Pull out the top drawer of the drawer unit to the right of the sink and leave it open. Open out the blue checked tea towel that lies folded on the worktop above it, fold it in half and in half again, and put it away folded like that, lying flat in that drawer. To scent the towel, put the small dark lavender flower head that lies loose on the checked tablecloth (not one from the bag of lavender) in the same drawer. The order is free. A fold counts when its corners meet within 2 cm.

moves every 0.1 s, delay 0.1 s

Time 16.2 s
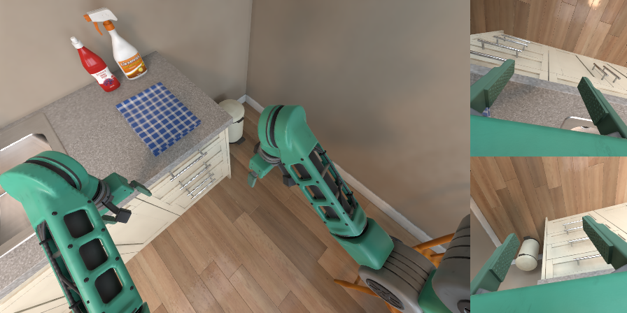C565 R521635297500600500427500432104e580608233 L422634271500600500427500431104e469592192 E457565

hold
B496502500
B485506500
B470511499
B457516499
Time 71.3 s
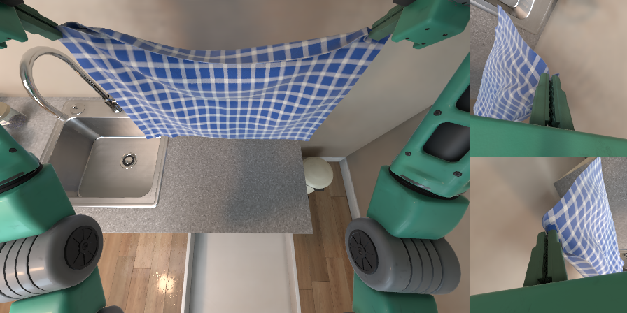C569 R563560334500584555473553419003e560579238 L415560334500584554474448581003e428577238 E500569

hold
hold
hold
hold
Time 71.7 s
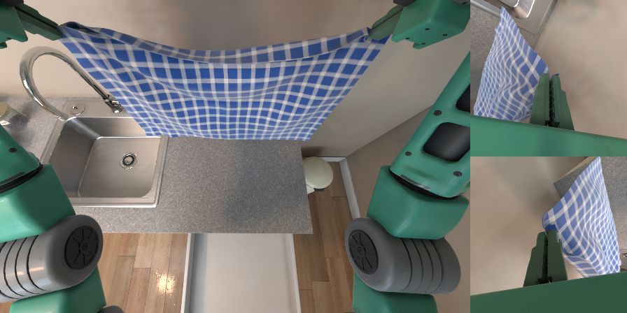C569 R563560334500584555473553419003e560579238 L415560334500584554474448581003e428577238 E500569

hold
hold
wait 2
R501501519501500499500 L499500519502500500500
R502502538502500499500 L498501538503500500500
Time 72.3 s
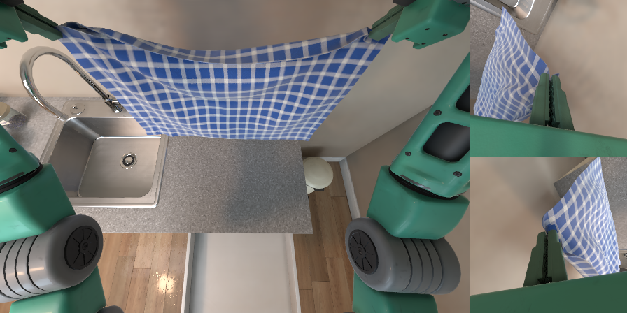C569 R563560334500584555473553419003e560579240 L415560335500584554474448581003e428577240 E500569

R503502549503500500500 L498501550503500500500
R503502546 L498502546503500500500
R503512538 L499512538
R502520526500500500500 L499521527500500500500
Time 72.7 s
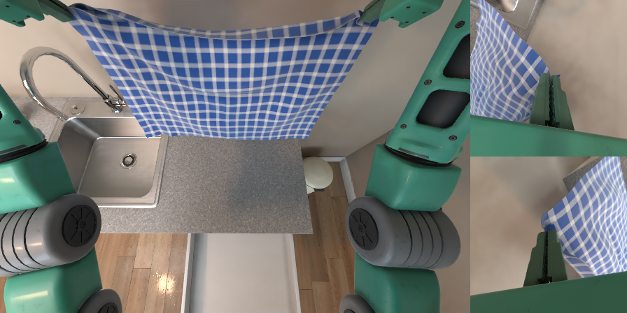C569 R564562352500583556473554420003e561575250 L414561353500582557474445579003e427573249 E500569

R502530506497500500500 L499529507497500500500
R501533490496500500500 L499532490495499500500
R500534480495500500500 L500534480495499500500
R500534476494500500500 L500535476494500500500
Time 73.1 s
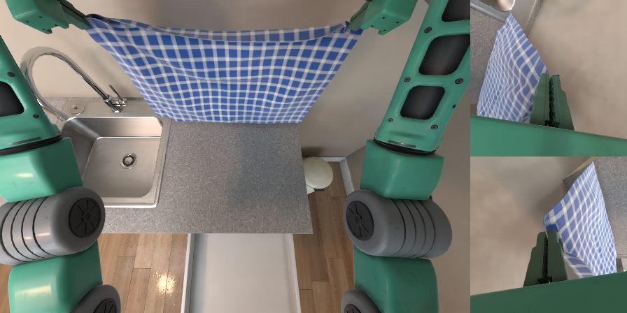C569 R565573354500585553473551418003e561582247 L413573355500585553474449582003e428579247 E500569

R500535473494500500500 L500536473494500500500
R500537471494500500500 L500537471494500500500
R500539468493500500500 L500539468493500500500
R500537468493500500500 L500537468493500500500
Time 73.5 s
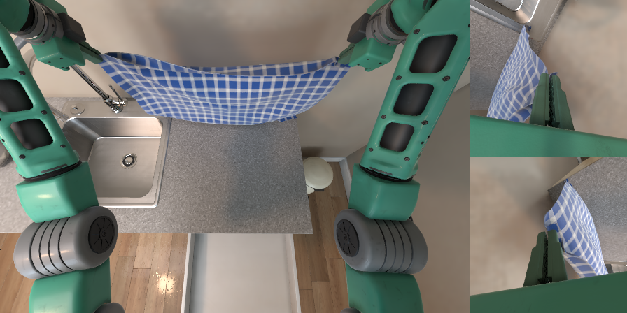C569 R565588343500589546473544414003e560592239 L414588343500589546474455586003e429590239 E500569

R500536469493500500500 L500536469494500500500
R500537468493500500500 L500538468493500500500
R500537468494500500500 L500538468493500500500
R499537468494500500500 L500537468493500500500
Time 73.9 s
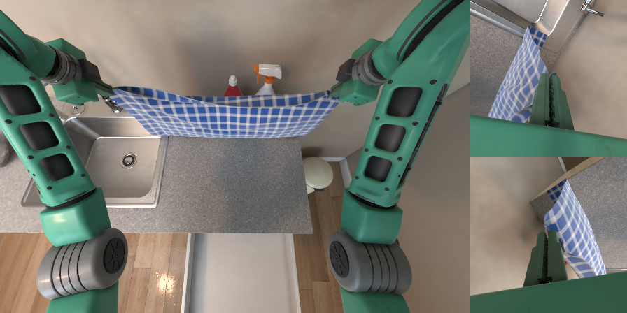C569 R565603330500593538473536411003e560601228 L414603330500592538474463589003e430599229 E500569

R499537468493500500500 L500537468494500500500
R500537468493500500500 L499536468494500500500
R500536467494500500500 L500536468494500500500
R500536467494499500500 L500536468493500500500
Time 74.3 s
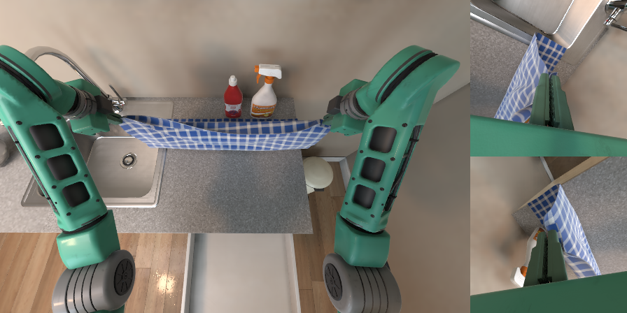C569 R564618316500595530473529408003e559609217 L413618317500595531474470592003e432607218 E500569

R500536466494499500500 L500536467493500500500
R500536467494500500500 L500536466494500500500
R500535466494500500500 L500535466495500500500
R500534466494500500500 L500535466495500500500
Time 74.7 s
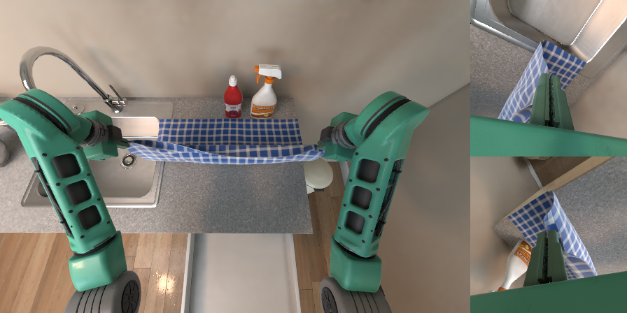C569 R564632303500597522474522406003e559616204 L414632304500597523474478594003e434614206 E500569

R500534465494500500500 L499534466494500500500
R499534465495500500500 L500534465494500500500
R500534465495500499500 L500533465495500500500
R500533465495500500500 L500534465495500500500
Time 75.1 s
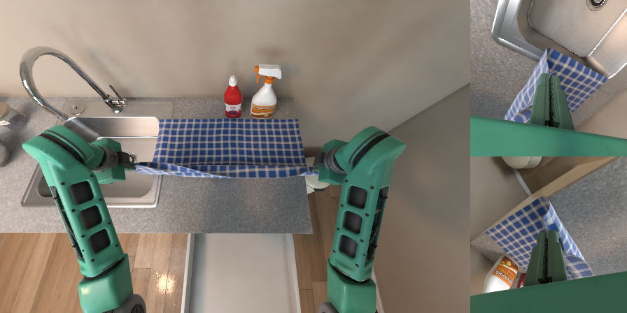C569 R564646289500599515474515405003e558620190 L413646290500599516474485595003e437618193 E500569

R500532465495500500500 L500533465495500500500
R500532464495500500500 L500532464495500500500
R500529465495500500500 L500529465495500500500
R500526467495500500500 L500526467496500500500
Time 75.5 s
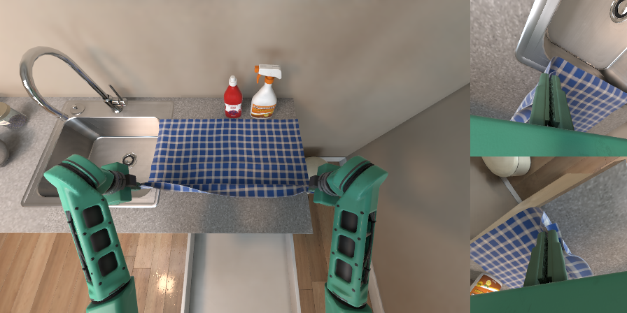C569 R564659274500600509474508404003e557623177 L413659275500600509474491596003e441621181 E500569

R500522470496500500500 L500523470496500500500
R500520471497500500500 L500520471497500500500
R500518471498500500500 L500517472497500500500
R499516471498500500500 L500516471
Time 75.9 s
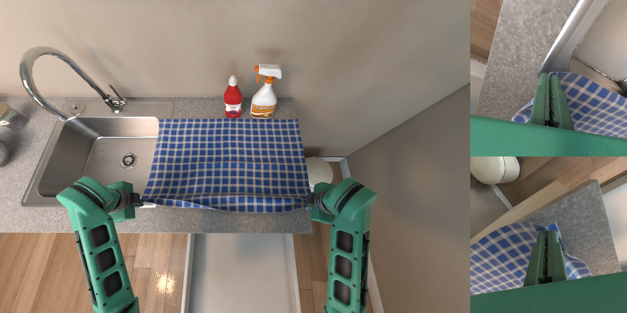C569 R564668262500600504474504404003e555623165 L413668263500600504474496596003e444621171 E500569

R500515471498500500500e497500473 L500515470498500500500e511502476
R500515470498500500500 L500515470
R500515469498500500500 L500515470498500500500
R500513472498500500500 L500513472498500500500
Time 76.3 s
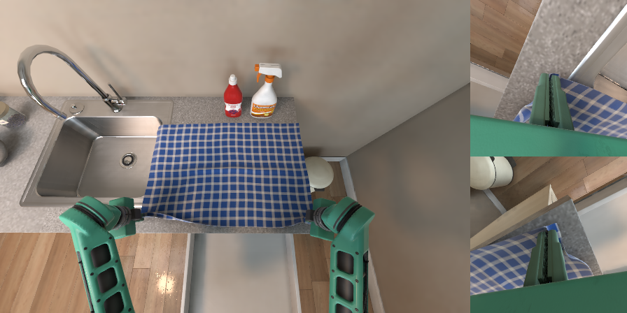C569 R564673250500600501474501403003e554620154 L413673251500600502474498597003e449620161 E500569

R500509482 L500510482
hold
Re500511500 Le499511499
Le500512500
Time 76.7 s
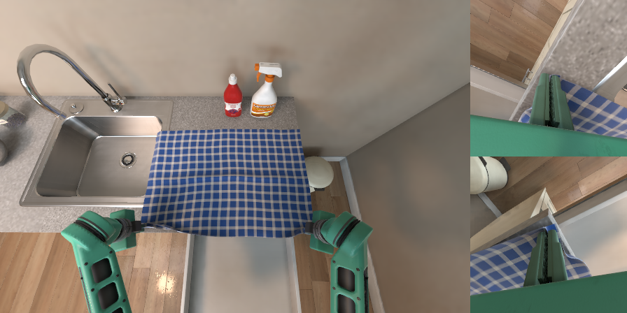C569 R564676243500600500474500403003e553620150 L413676245500600501474499597003e451620158 E500569

Re500505501 L500500500e499509500
hold
hold
hold
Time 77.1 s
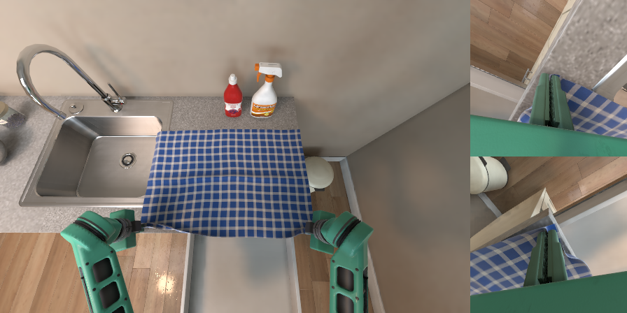C569 R564675243500600500474500403003e553621150 L413676245500600501474499597003e451621158 E500569

hold
R500500499500500500538 L500499499500500500537
R500499499 L500498499
R500498499 L500497498
R500497499 L500497499
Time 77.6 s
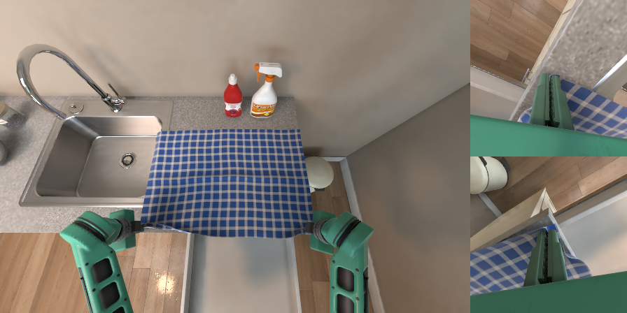C569 R564675243500600500474500403003e553621150 L413675244500600501474499597003e451621158 E500569

L500497499
R500498499 L500497498
R500498499 L500498497
R500496499 L500498496
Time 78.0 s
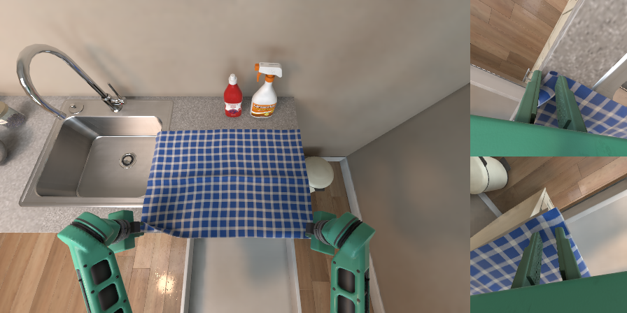C569 R564674243500600500474500403030e553620149 L413674244500600501474499597031e452621157 E500569

R500493498 L500495491
R500487496 L500490485
R500477496 L500482483
R500467497 L500473484
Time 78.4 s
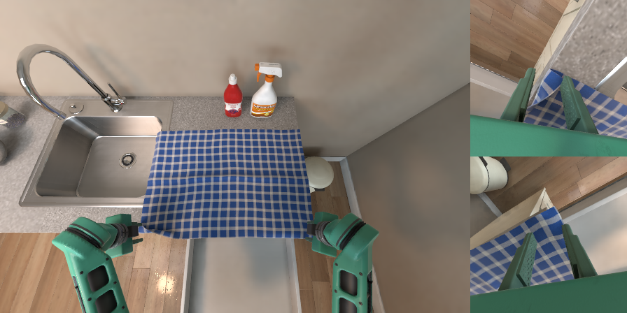C569 R564670242500600500474500403041e553619149 L413671239500600501474499597040e455618154 E500569

R500460498e501500506 L500460490
R500459498 L500454495
R500473499 L500467499
hold
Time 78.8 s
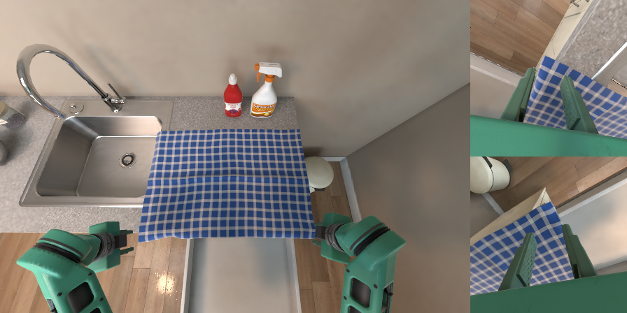C569 R564655241500600501474501403041e553618151 L413655236500600501474499597040e456614153 E500569

R500500499
hold
hold
hold
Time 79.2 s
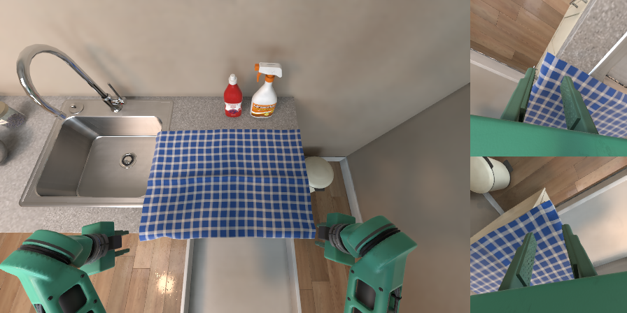C569 R564654241500600500474500403041e553618151 L413654236500600501474499597040e456614154 E500569

hold
hold
hold
hold
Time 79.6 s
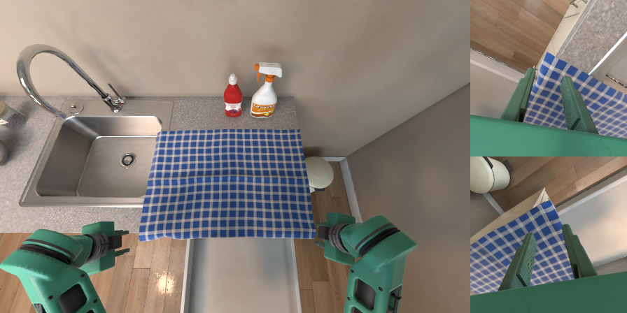C569 R564654241500600500474500403041e553618151 L413654236500600501474499597040e456614154 E500569

hold
hold
R486502502500508500505e500499500 L514501520500511500505e483509507
R472504504500515500500e517507502 L528503539500521500500e483508508
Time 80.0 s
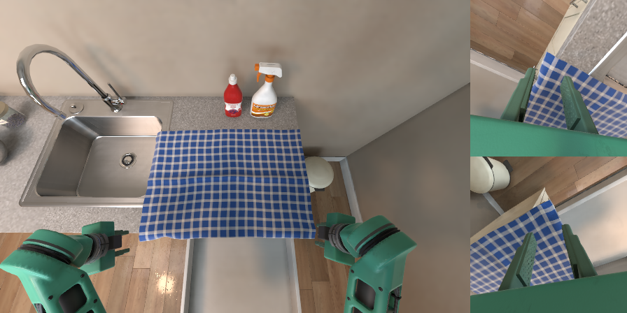C569 R564654241500600500473500404041e554618151 L414654236500600501475499597040e454615155 E500569

R464505506500518500500e514506502 L535504551500526501500e465513529
R464504506500518500500e520512510 L535504550499526500500e480509521
R464504505500518500500e511507508 L536504553500527500500e478511544
R464504505500518500500 L536504551500527499500
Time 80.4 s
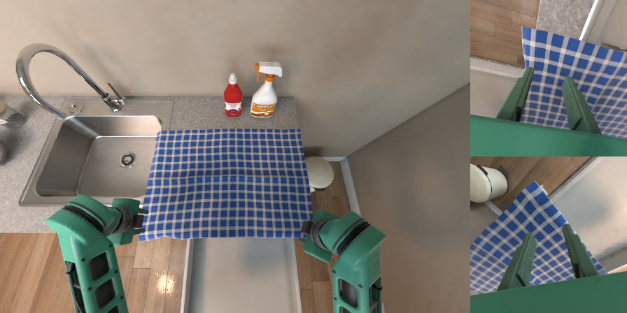C569 R550655243500600500450500413046e562621154 L428655255500600500511500599045e442617168 E500569

R464505504500518500500 L536504552500527499500
R464505505500519501500 L536504550500527500500
R465505505500518501500 L535504550501527500500
R466505505500518501500 L536504551501527499500
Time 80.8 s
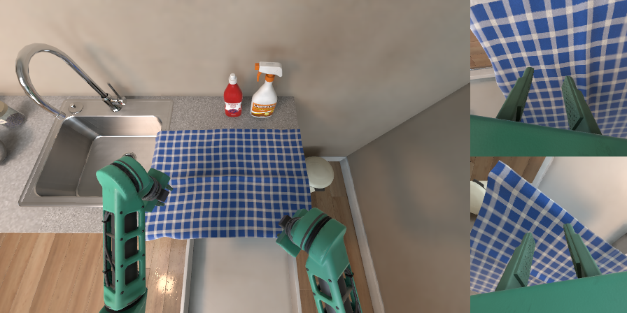C569 R535657244500600500430500429046e567624162 L442657276499600499547501588045e440619188 E500569

R467505505500518501500 L535505550501526499500
R467506504500518501500 L536506550501526499500
R465507504500517501500 L536507548501526500500
R462508504500516501500 L537509548500526500500
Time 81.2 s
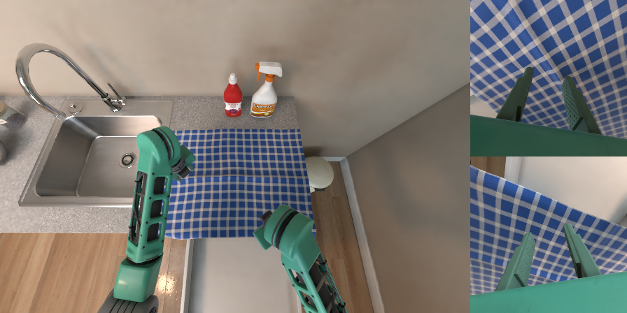C569 R522659246500600500414501449046e566629171 L457659296500600499576501566045e443617208 E500569

R461509505500516501500 L538510548501525499500
R461509505500515501500 L538510548501524499500
R460510505499515501500 L539511546501524499500
R461511505499516501500 L538511545501524500500
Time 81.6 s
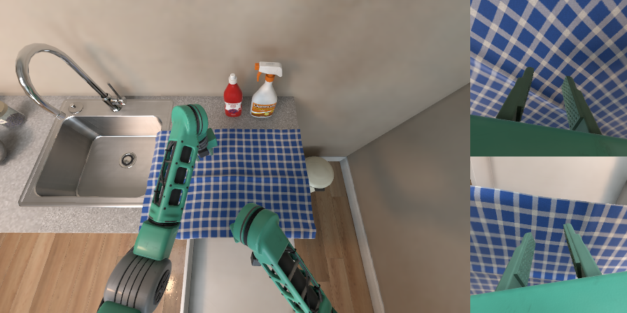C569 R506663248500600500405500469046e561632181 L472663315499600499594501535045e451611228 E500569

R464511505500515501500 L536512543501522500500
R466510504500514501500 L534511541501521499500
R476507503500510501500 L524508530501515499500
R487503501 L511504515501508499500
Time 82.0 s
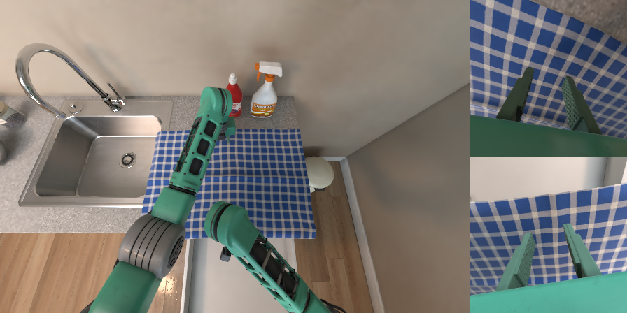C569 R491667250500600500401500489046e555634188 L487668332499600499600501505045e459599244 E500569

R498501500500501500500
hold
hold
R500500500
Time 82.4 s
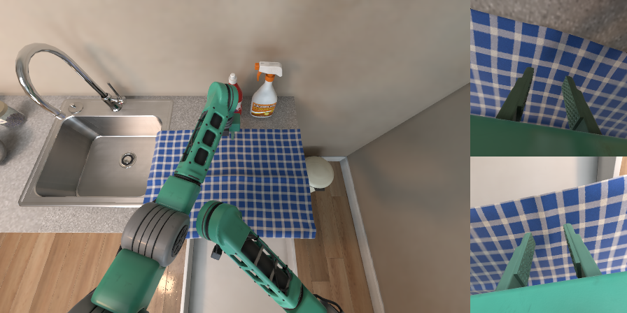C569 R490668250500600500400500492046e554634188 L488668334499600499600501501045e459599245 E500569

hold
R499504500 L500504500
R499509500 L499509501501500500500
R499514500 L499513501
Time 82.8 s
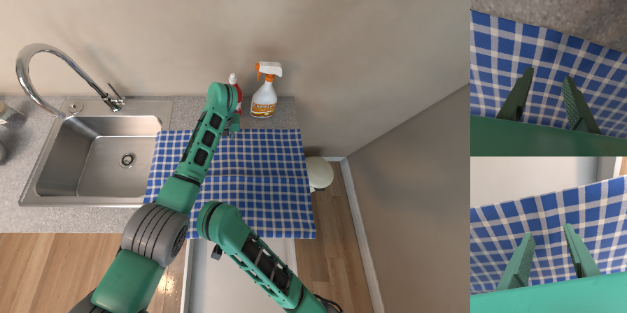C569 R489669250500600500400500492046e554635188 L488669334500600500600500502045e459600245 E500569

R499515500 L499514500
R499513500 L499512501
R499509500 L499509501
R499508500 L499508500
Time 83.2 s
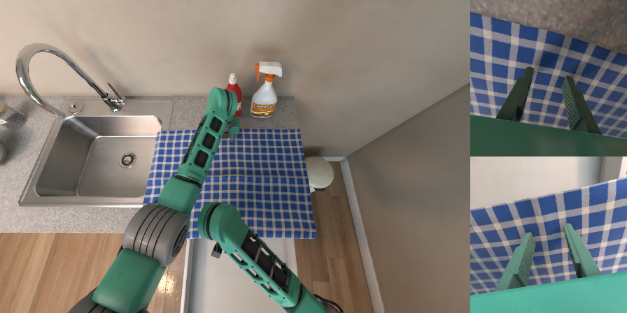C569 R489674250500600500400500491046e555635187 L488674334500600500600500501045e459601245 E500569

R500507500 L500507500
R500506500 L500506500
hold
hold
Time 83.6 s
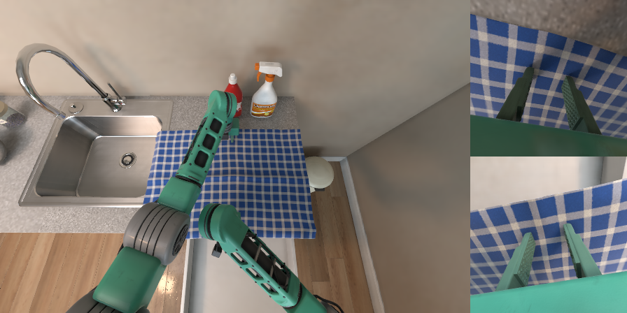C569 R489676250500600500400500491045e555636187 L488676335500600500600500501044e459601245 E500569

R501502500500500500460 L500503499500500500460
R501504500500500500490 L500504499500500500490
R501505499500500500490 L500505499500500500490
R501506499500500500490 L500507498500500500490
R501506499500500500490 L500508498
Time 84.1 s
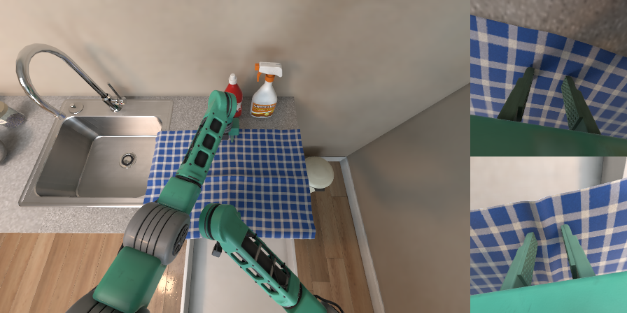C569 R489677250500600500400500492032e556636187 L488677335500600501600500501037e459601245 E500569

R500506498499500500490 L500508497500500500490
R501508498499500500490 L499508497500500500490
R501507498499500500490 L499508497499500500490
R501506497500500500490 L499507497499500500490
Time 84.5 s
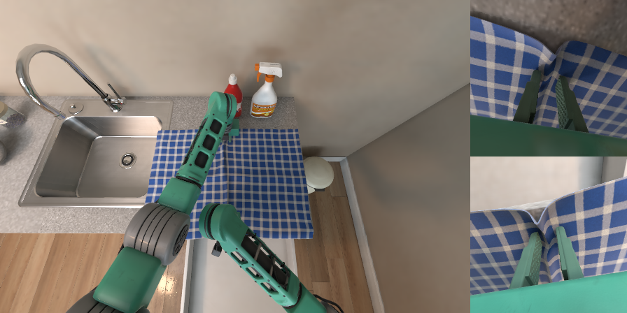C569 R489677250500600500400500492021e556636187 L488677335500600501600500501020e459601245 E500569

R501506497500500500490 L500506497499500500490
R502506497500500500490 L500505496500499500492
R502506497499500500490 L500504497500500500495
R501505497499500500490 L500504497500500500500
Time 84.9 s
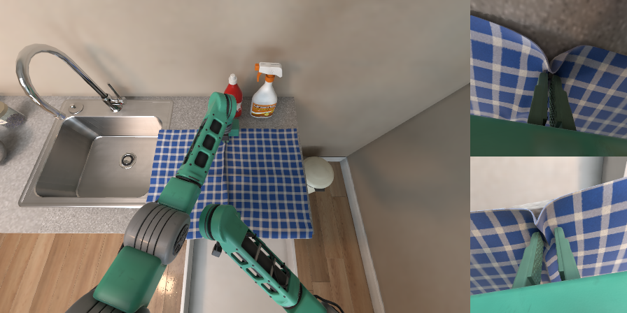C569 R489678250500600501400500492012e556636187 L488678335500600501600500502002e459601245 E500569

R501504498499500500494 L500503498500500500495
R501504499500500500494
R501504499500500500494
R501504498500500500495
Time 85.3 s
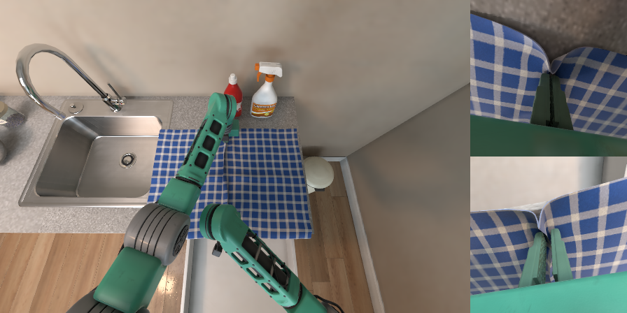C569 R489678250499600501400499492006e556636186 L488678335500600501600500502001e459602245 E500569

L500503498499500500500
hold
hold
hold
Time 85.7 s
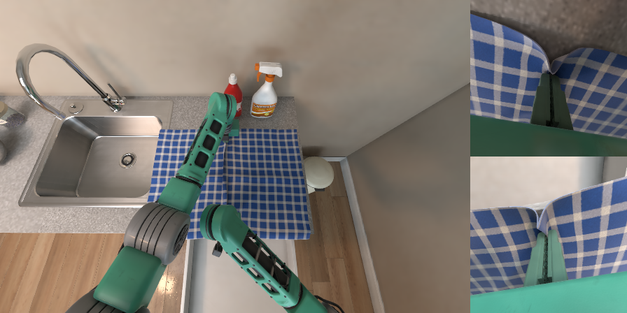C569 R489678250499600501400499492003e556636186 L488678335500600501600500502001e459601245 E500569

R501489498 L500489499
R501475497 L500476500
R500465499 L500465503
R500465500502500499500 L499465503
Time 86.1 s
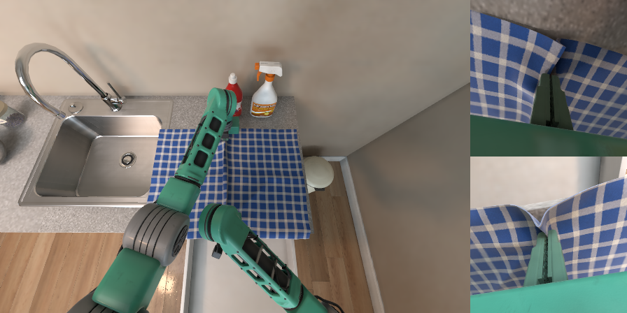C569 R489670250499600501400499492003e555635187 L488670335500600501600500502001e459600245 E500569

R500461501504500499500 L499460503
R500456502506500500500 L500455503
R500453505507500500500 L500452505
R500453505508500500500 L500451505
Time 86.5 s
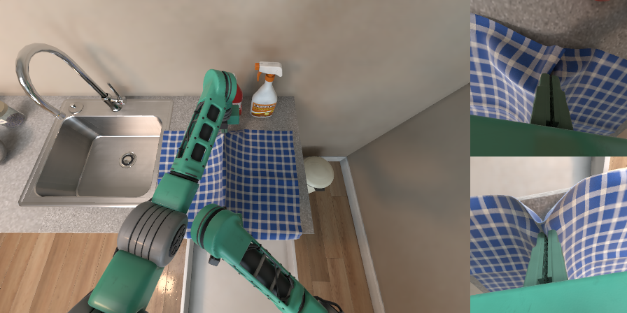C569 R489652251499600509400500492003e553631189 L488653336500600501600500502001e459595246 E500569

R500452505508500499500 L499450505
R501449506509500499500 L499448505500499500500
R504447507510500500500 L497446506501498500500
R506446507511500500500 L494445506501496500500
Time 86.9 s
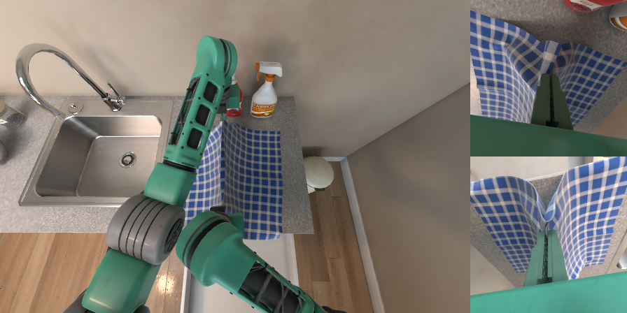C569 R490632253500598521400502492003e553619189 L487633338500600501600500503001e459586248 E500569

R510447507511498499500e505471496 L490446505501493500500e499484505
R514447508511495498500 L485447505502490500500
R519449510511491497500 L482448504504488500500
R521451512512488495500 L479450504505486500500
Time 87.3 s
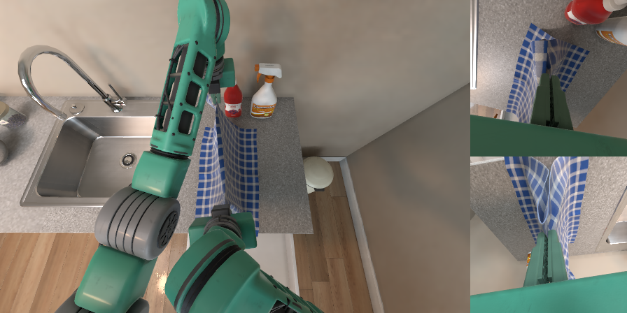C569 R495612257500593536401505486003e555610187 L482613340500600505599499515001e458580250 E500569

R525455516511485493500 L478455504505484499500
R529460521509484492500e499495502 L477461505506482498500
R532469526507483491500e496500507 L477469506507481498500e490486496
R533478529505483490500e495500508 L479477507507480497500e491492495
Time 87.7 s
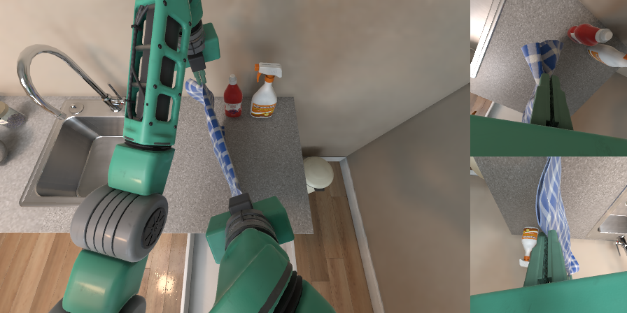C569 R506595265499588548408518466002e555606188 L473596341500599514592494538001e454574250 E500569

R534485533502483490500e494498510 L482484507507480497500e492499495
R534491536501483490500e496498508 L484491506507480497500e493511498
R532493538501484490500 L485493505506481496500
R532494539501484490500 L486494503506481495500
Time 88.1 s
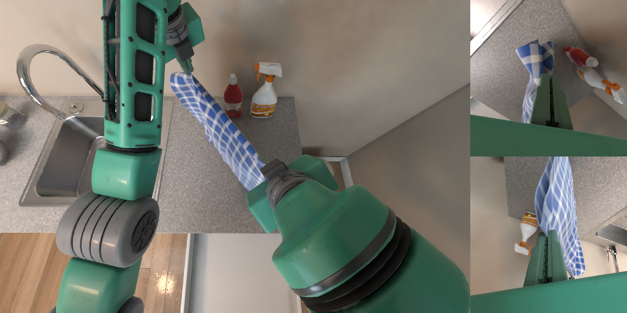C569 R520590279500587550422531445002e553604192 L466591344500597523577485561001e451576249 E500569

R530495542500483490500 L488495503506481495500
R530495544500483490500 L491496502506481495500
R528496547500484490500 L493497503506482495500
R527497547500484491500 L496497503505483494500
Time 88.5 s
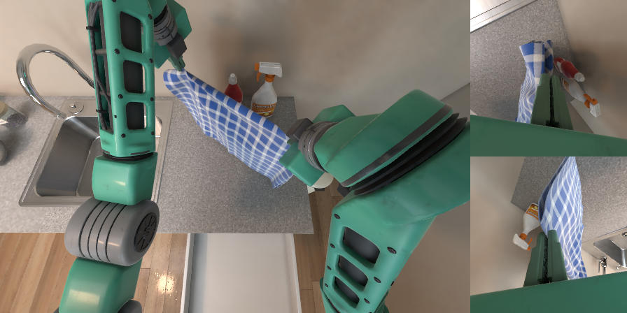C569 R532588296500587549442540429002e552601203 L462589345500595532558474578001e449582248 E500569

R525499547500485491500 L499499503505484494500
R525500548499485491500 L501499504504484494500
R522500549499485492500 L502499503504484494500
R521500550499485492500e503492541 L503499503504485494500e501504500
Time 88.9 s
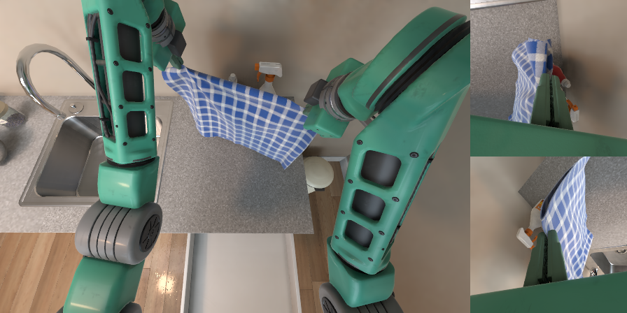C569 R542588316500588547464544418002e553596216 L462588346500593538536465586001e450586247 E500569

R515500537500490494500e502494530 L503500502503489496500
R507500518e501498513 L502501501501495498500
Re500499501
hold
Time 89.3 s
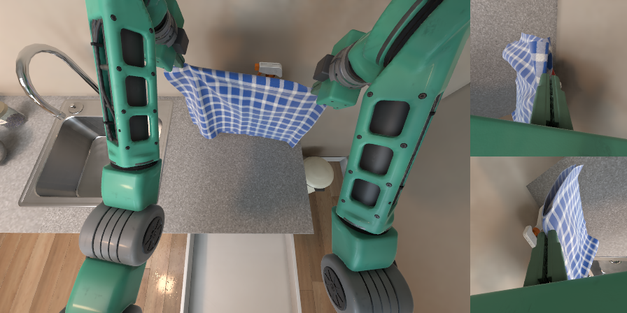C569 R546588325500588547473545415002e553593224 L463588347500592540526461588001e450587247 E500569

R499500500
hold
hold
hold
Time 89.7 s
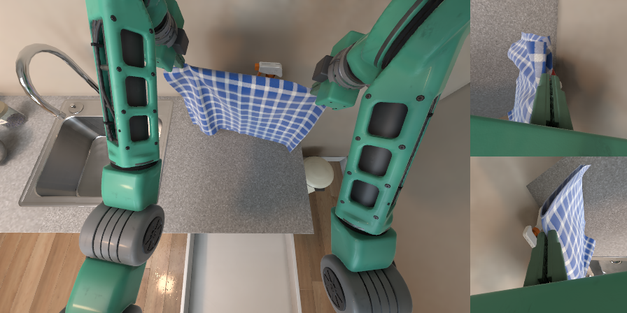C569 R546588325500588547473545415002e553594224 L463588347500592540526461588001e450587247 E500569

hold
hold
R500501501500499500500
hold
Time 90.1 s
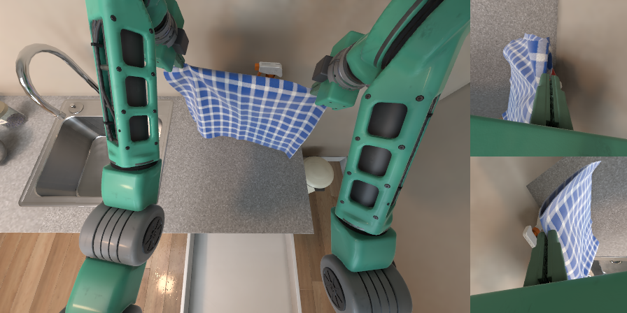C569 R546588325500588547474545415002e553594224 L463588347500592540526461588001e450587247 E500569

R500500500
hold
hold
hold
